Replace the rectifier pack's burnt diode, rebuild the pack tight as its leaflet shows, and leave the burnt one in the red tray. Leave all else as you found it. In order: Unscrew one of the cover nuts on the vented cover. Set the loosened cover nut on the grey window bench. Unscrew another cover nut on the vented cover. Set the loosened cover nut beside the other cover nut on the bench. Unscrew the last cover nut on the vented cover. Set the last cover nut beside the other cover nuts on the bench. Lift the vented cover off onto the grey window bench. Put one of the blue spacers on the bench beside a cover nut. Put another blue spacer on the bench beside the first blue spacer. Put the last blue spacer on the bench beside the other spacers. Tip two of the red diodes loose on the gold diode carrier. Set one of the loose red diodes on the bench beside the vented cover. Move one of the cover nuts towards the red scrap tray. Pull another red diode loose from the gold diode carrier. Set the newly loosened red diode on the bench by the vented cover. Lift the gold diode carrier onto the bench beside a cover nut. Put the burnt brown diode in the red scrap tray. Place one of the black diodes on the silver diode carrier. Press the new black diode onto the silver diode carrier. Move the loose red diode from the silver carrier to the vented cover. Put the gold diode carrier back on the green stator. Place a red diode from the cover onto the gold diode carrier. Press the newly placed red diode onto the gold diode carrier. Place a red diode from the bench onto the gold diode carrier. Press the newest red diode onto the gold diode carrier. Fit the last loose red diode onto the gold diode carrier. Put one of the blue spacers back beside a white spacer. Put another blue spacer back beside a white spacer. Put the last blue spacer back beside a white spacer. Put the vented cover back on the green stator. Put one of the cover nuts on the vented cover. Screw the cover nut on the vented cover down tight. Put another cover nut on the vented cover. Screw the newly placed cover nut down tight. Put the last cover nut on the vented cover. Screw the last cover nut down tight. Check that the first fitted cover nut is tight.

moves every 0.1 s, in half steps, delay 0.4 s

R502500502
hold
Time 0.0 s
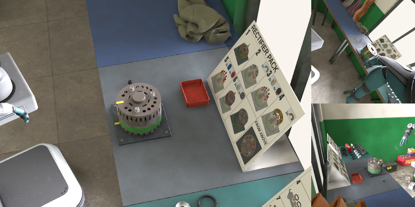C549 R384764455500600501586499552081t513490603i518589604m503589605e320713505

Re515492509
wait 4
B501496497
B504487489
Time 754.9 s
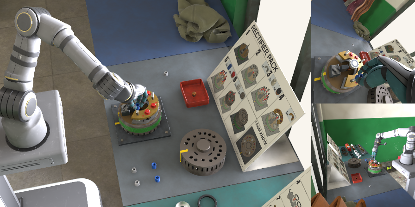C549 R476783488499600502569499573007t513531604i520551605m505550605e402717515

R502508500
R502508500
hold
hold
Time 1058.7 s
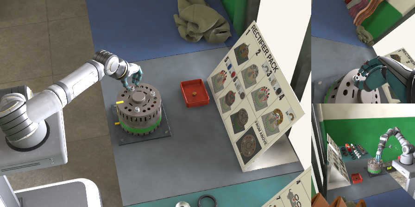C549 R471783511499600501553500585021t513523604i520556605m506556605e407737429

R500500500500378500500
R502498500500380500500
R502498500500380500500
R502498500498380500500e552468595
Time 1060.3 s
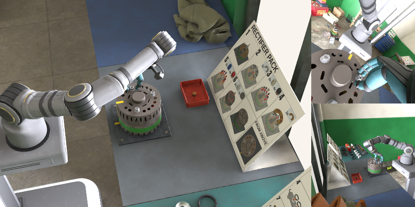C549 R470786511499600499400499505021t513523604i520556605m506556605e440746460

R500500500
Rt500503500i500497500m500497500e496492502
Rt500505500i500495500m500495500
Rt500505500i500495500m500495500
Rt500504500i500495500m500495500
Ri500498500m500498500
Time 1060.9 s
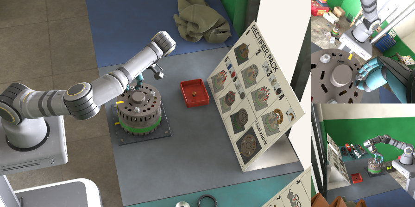C549 R470786511499600499400500505021t513523604i520556605m506556605e440745460

Rt500506498i500497499m500497498
Rt501515494i499493497m499493496
Rt503523489i498489495m499489494
Rt502522490m499489495
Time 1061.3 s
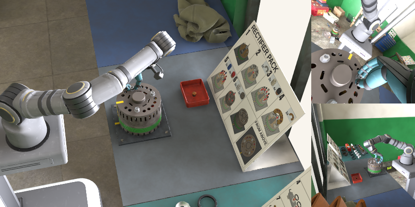C549 R470786511499600499400499505011t513527604i520551605m506551605e439744461

Rt502521491i498490496
hold
Rm500489495
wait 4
R498498500
hold
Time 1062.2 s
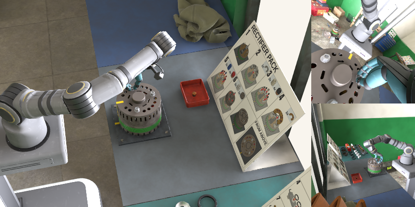C549 R470786511499600499400499506005t513531604i520548604m506549605e439744461

hold
R498498500500512500500e492486497
R498498500500526500500e485476489
R498498500500544500500
R498498500500558500500
R498498500500566500500i498492497
R498498500500568500500
R498498500500568500500
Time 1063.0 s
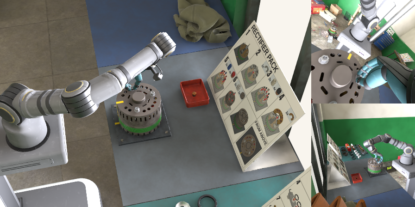C549 R470786511499600499401499513005t513530604i520547604m506549605e438742460

R498498500500570500500
R498498500502570500500t502520491i498493497m498490495
R498498500502570500500
R498498500500568500500
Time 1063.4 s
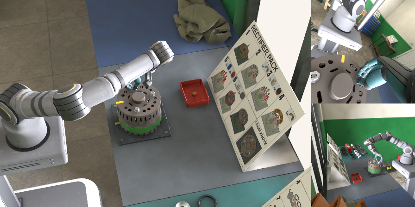C549 R470786512499600499413500549005t513530604i520547604m506549605e433739453

R498498502500568500500
R498498502500568500500t502521491i499492497m500490495
R498498502500568500500
R500498502500568500500
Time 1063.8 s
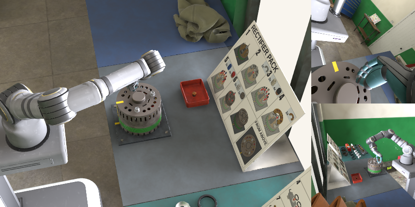C549 R470786512499600500448499585005t513530604i519547604m504549605e422732445

R500498502500568500500
R500498502502568500500
R500498502500568500500
R500498502500568500500t503519492m501492496
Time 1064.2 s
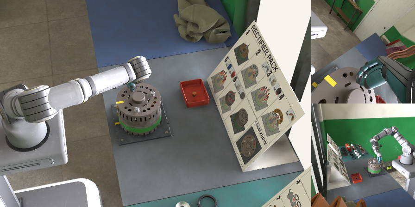C549 R470786512499600500484500599004t513531604i520547604m504548604e413726443

R500498502500568500500e440456546
R500496502500568500500t503518492i498493497
R500496502500568500500t503517493m501492496
R500496504500568500500
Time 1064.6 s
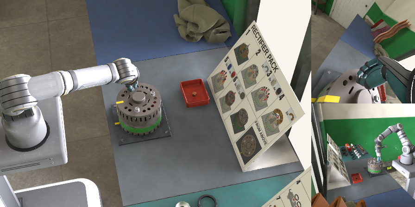C549 R471786512499600501527499596004t512531603i520547604m503548604e402717446

R500498504500568500500
R500498504500568502500t503516494m500492496
R500500504500568502500i498493497e471490553
R500498502500568502500
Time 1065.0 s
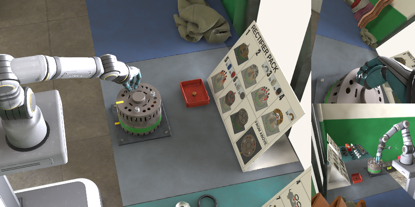C549 R471786511500600501566499575004t512531603i520548605m504548605e391709456

R498498502500568500500m500493496
R500498502500568500500
R500498502500568498500t502516493i498491497m500491496
R502498502498568500500t503518492i498490496m500489495
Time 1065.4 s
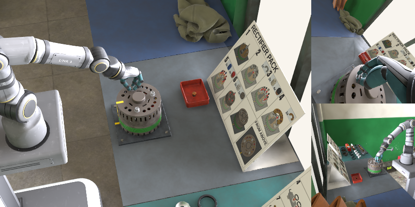C549 R471786511500600502594500535005t512531604i520548604m505548604e382705471

R502498502498570500500t503519491i498489495
R502498502498570500500t503520491i497488495m500487494e530498539
R502498502500566498500i497489496
R502496500500556498500
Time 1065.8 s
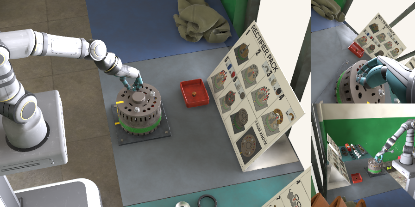C549 R471786511500600502600500497005t513532603i520549605m505549604e383705473

R502496500500544500500
Rt503518492i498490496m499489495
R502498500500510500500t503516493i498491496m499490495
Rt503514495i498492497m500491496
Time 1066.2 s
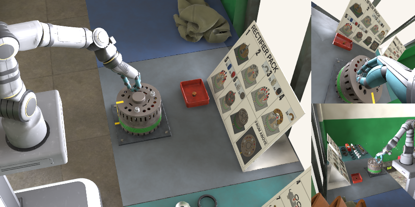C549 R471786511501600501589500455004t513532603i520548605m505549605e388704480

Rt502513495i498493497
Rt502512496i498494498
Rt502512496m500493497
Rt502511496i497494498
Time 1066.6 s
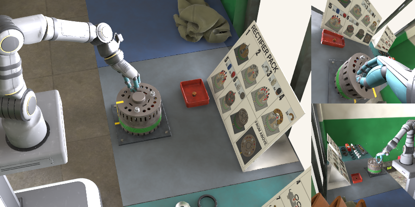C549 R471786511501600501579500438004t513532603i521548605m504549605e389705486

R502498502500506500500t502510496i498495498
R502498500500516500500t502509497m499494497
R502498500500528500500e500506542
R502498500500542500500t502511496i498494498m500492496
R500498500500552500500t502514495i498493497
R500498500500556500500t503515494i498492497m500491496
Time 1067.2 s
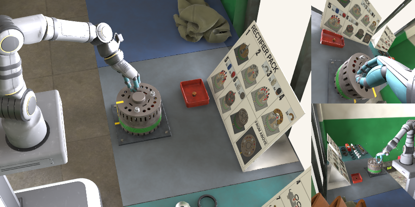C549 R471786511501600501578500438005t513531604i521549605m505549605e389705486

R502498500500550500500
R502500498500540500500t503514494
R500498498500528500500t503513495i498493497
hold
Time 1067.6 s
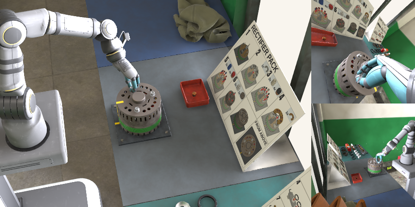C549 R471786511501600500561500421005t513531604i521548605m505549605e389707496

hold
R500498498
hold
hold
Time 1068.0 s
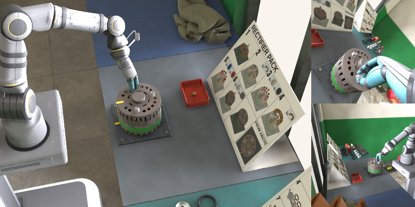C549 R470786511501600500538499407004t512531604i521548605m504548605e391710506

R500498498502510500500
R500498498502522500500
R500498498500536500500
R500498498500548500500
R500498498500554500500e530528537
R500498498500554500500
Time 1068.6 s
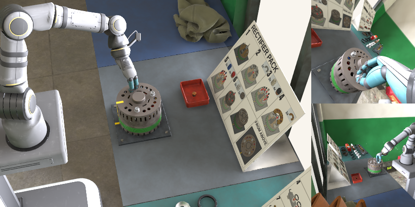C549 R470786511501600500532500405004t512531604i521548605m504548605e392711508

R500498498500546500500
R500498498500536500500t505512495i497494498
R498498498500522500500
hold
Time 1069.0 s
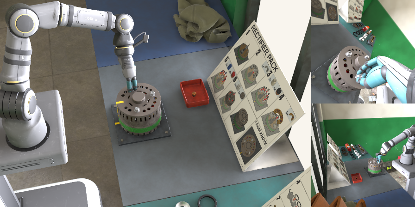C549 R470786511501600500507500400004t512531604i521548604m504548605e395715514

hold
Rt506514495i498492497
hold
Rt505515495i498490496m500494496
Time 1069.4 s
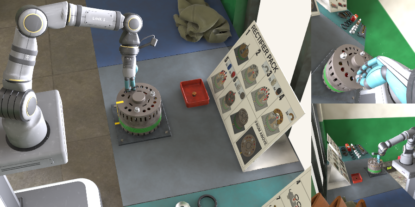C549 R470786511501600499483499401004t511531603i521548605m504548605e399719518

R502498500500510500500
R502498500500522500500
R502500500500536500500t504511496i498491497m500495498e527516507
R502500498502548500500t504512495m500494497
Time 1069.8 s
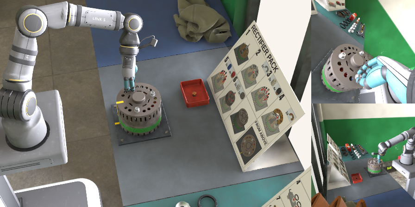C549 R470786511501600499482499402005t513531604i521550605m504546604e399719518

R502498498502554500500t504510497m500497499
R502500496500554502500t504504499i498494498m501503501
R502498496500546502500t505505499i498494498m501503502
R502500496500536500500t506506498
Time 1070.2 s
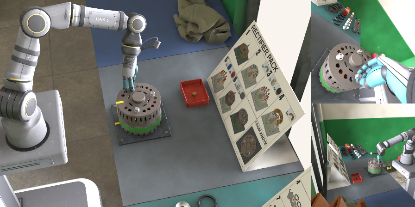C549 R470786511501600499467499406003t513531604i521550605m504544603e402721519

Rt506507498m500501501
R502500496500510500500
hold
Rt501507498
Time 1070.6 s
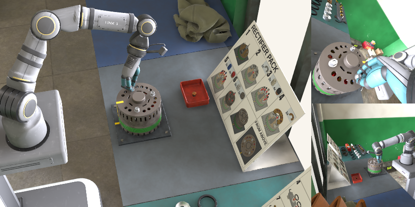C549 R470786511500600499439499421004t512530604i521550606m505544603e408725521

hold
Rt500505498i498495498
Rt500502499i499498499
Rt500499500i500501500
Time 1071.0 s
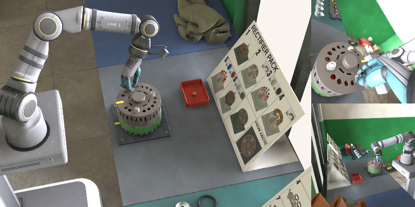C549 R470786511500600499434499425004t515530604i521550605m505544603e410727521

Ri500502500m500502500
Rt501498500i500502500m500503500
Rt501498500i500502500m500504500
Rt500494500i500505500m500508501
Rt499495500i499504500m500509502
Rt498496500
hold
Rt498499500m501502501
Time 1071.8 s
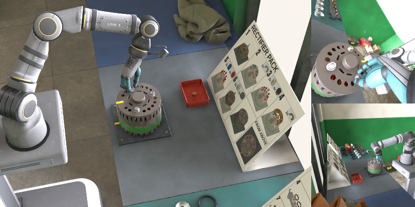C549 R470786511500600499434499425010t516527604i521553605m505547603e410727521

hold
Rt499500500
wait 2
R500500498500486500500
R502500498500472500500e483484494
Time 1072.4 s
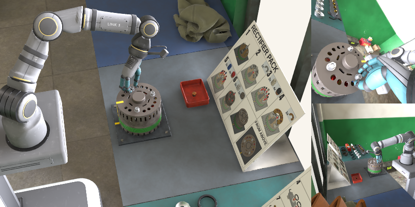C549 R470786511500600499434499425021t513522604i520556605m506556605e410726521

R502498498500454500500
R502498498500442500500
R500498498500444500500
R500498498500456500500
R500500498500476500500
